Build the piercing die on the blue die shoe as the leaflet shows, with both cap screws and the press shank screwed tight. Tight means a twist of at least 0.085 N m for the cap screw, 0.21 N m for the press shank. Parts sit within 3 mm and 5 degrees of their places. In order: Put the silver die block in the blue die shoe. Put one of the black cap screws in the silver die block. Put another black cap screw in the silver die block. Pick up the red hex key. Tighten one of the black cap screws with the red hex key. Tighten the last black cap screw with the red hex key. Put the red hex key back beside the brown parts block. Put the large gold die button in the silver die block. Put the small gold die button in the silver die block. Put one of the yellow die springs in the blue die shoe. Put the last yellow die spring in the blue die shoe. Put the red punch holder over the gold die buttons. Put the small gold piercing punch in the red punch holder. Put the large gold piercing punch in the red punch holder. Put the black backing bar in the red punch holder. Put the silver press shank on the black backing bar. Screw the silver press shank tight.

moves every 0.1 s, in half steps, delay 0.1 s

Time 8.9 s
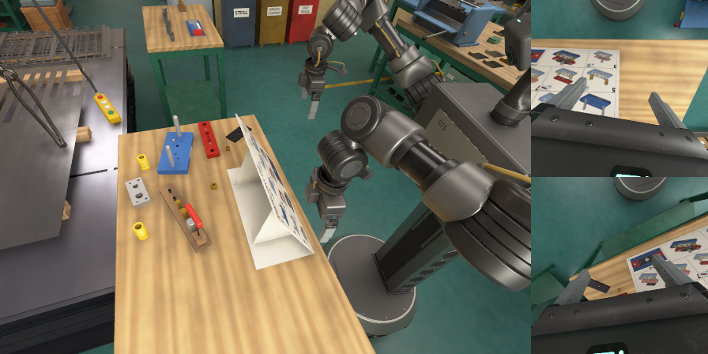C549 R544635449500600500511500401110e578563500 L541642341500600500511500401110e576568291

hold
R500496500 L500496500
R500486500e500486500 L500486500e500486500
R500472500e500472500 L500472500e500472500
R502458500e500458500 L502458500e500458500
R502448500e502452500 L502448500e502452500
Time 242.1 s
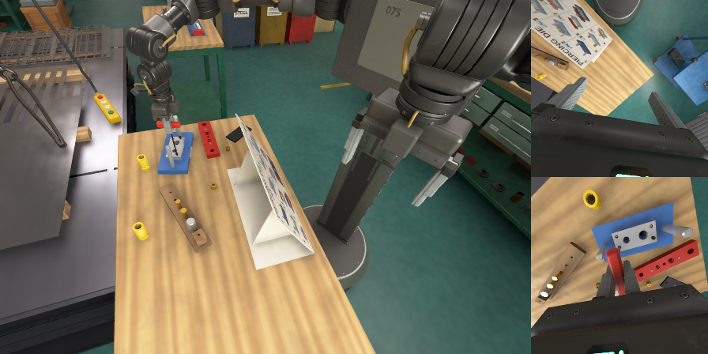C549 R425659437500600500499500600015e456565482 L550580320500600500575500434110e610507309

R500502500500512500500
R500500500500514500500
R500500500500514500500
R500500500500514500500
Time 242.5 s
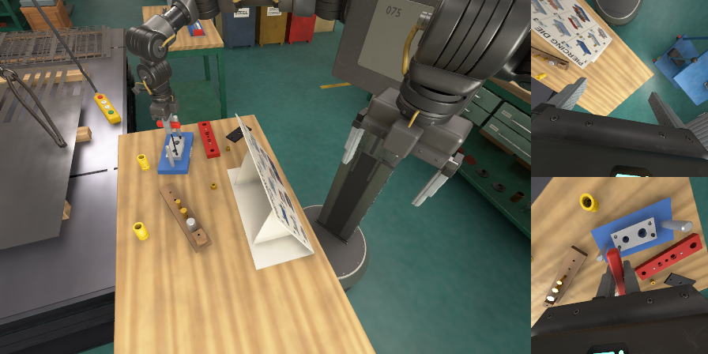C549 R425659437500600500507500600015e456566482 L550580320500600500575500434110e610507309

R500500500500512500500
R500500500500512500500
R500500500500512500500
R500500500500514500500
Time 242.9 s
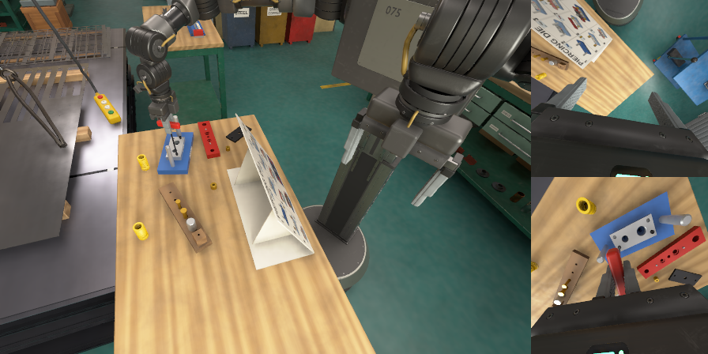C549 R425659437500600500516500599015e456566482 L550580320500600500575500434110e610507309

R500500500500514500500
R500500500500514500500
R500500500500512500500
R500500500500512500500
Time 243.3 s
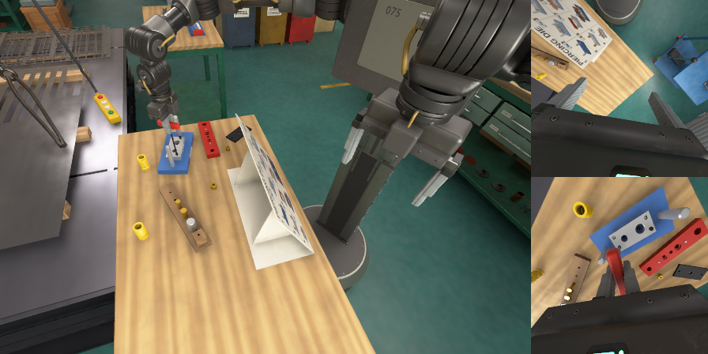C549 R425659437501600500525500597015e456566482 L550580320500600500575500434110e610507309

R502500500500512502500
R502500500500514502500
R500500500500514500500
R500500500500514500500
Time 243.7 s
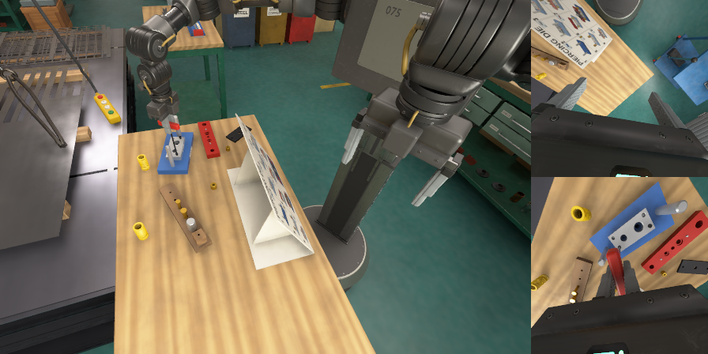C549 R425659437500600500533500594015e457566482 L550580320500600500575500434110e610507309

R500500500500512500500
R500500500500512500500
R501500504498512500500
R500500500500514500500
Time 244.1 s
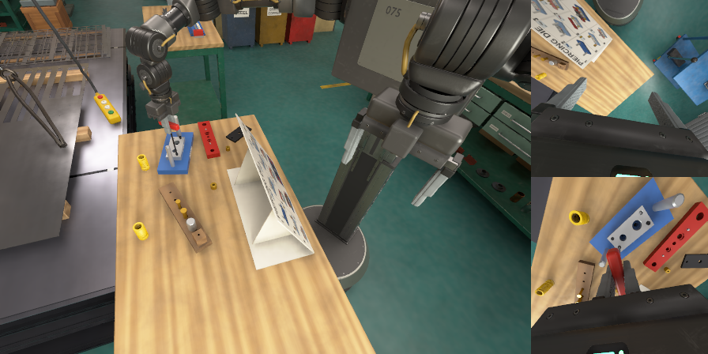C549 R425659437500600500541500591015e457567482 L550580320500600500575500434110e610507309

R500500500500510500500
hold
R500500500500502500500
hold
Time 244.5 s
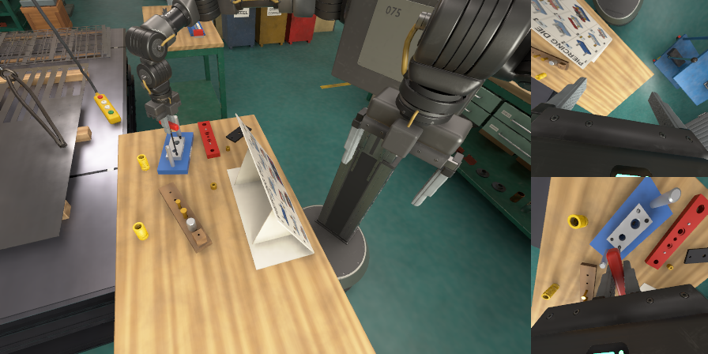C549 R425659437500600500547500588015e457567483 L550580320500600500575500434110e610507309

hold
hold
R500502500
R500504500
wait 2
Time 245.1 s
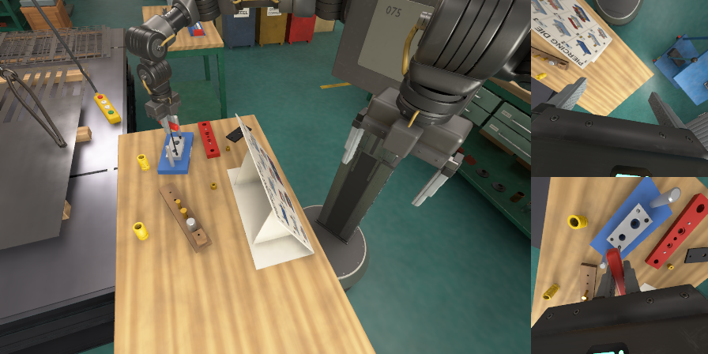C549 R425659437500600500547500588015e457567482 L550580320500600500575500434110e610507309

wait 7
R500506500
hold
hold
R500508502
R500508500500502500500
R500508500500514500500
R500508500500530500500
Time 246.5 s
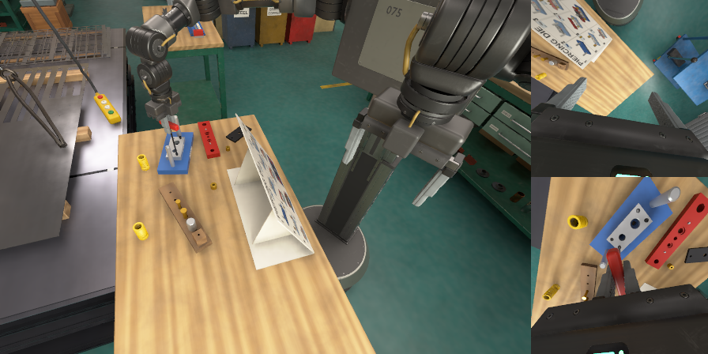C549 R425659437500600500548500588015e457567482 L550580320500600500575500434110e610507309

R500508500500540500500
R500508500500542500500
R500510500500540500500
R498508502498542498500
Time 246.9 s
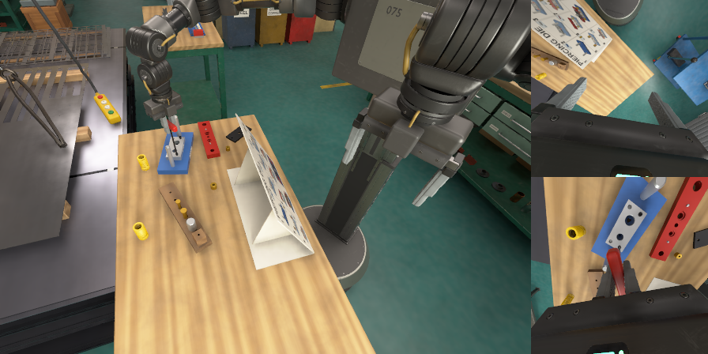C549 R425659437500600500568500573015e457568482 L550580320500600500575500434110e610507309

R498508502498542498500
R498508500500542498500
R500508500500542500500
R500510500500542500500
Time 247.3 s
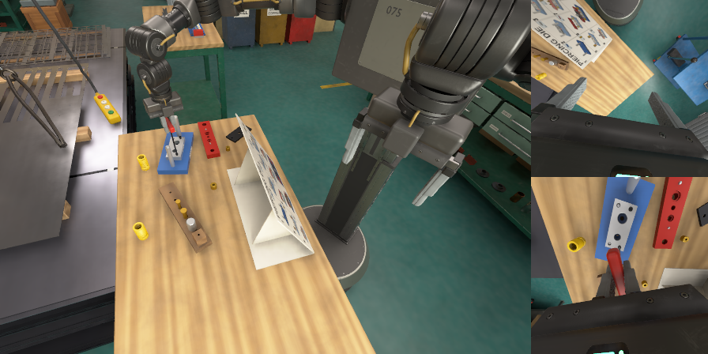C549 R425659437500600500586500552015e457569483 L550580321500600500575500434110e610507309

R500508500500542500500
R500508500500542500500
R500508500500542500500
R500508500500542500500
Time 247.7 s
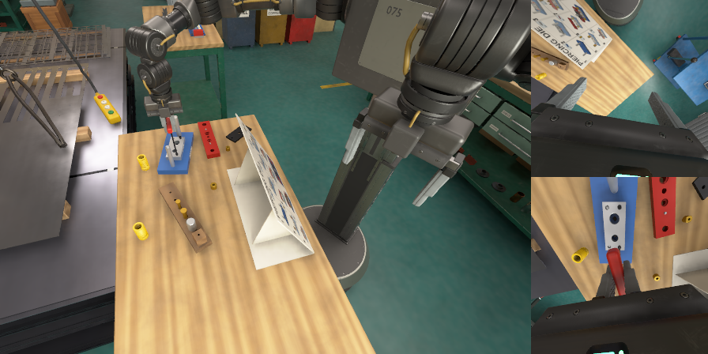C549 R425659437500600500596500526015e457570483 L550580320500600500575500434110e610507309

R500510500500542500500
R500508500500542500500
R500508500500540500500
R498508500500540498500
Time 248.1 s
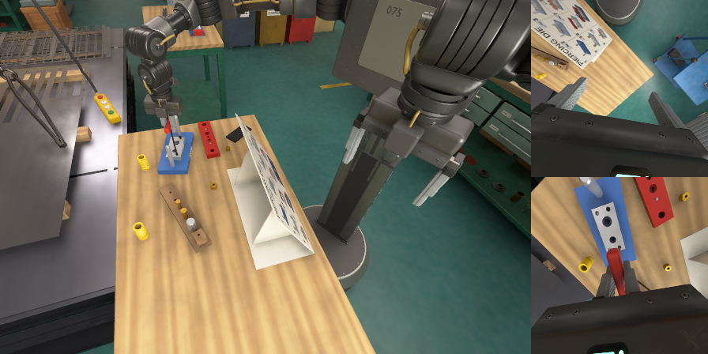C549 R425659437500600500600500499015e457571483 L550580320500600500575500434110e610507309

R498508502498542498500
R500510502498542500500
R500508500500542500500
R500508500500542500500
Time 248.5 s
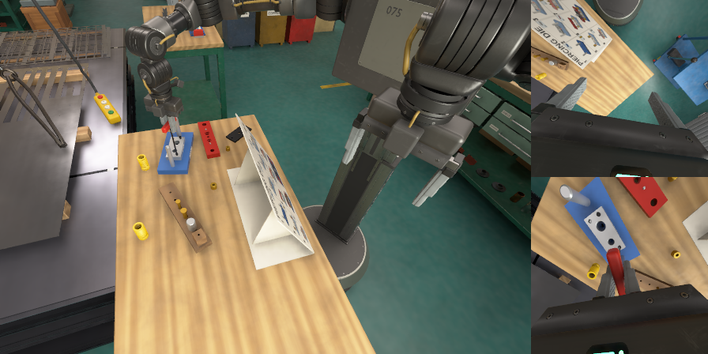C549 R425659437500600499596500472015e458572484 L550580320500600500575500434110e610507309

R500508500500542500500
R500510500500542500500
R498510500500542498500
R498508500500542498500
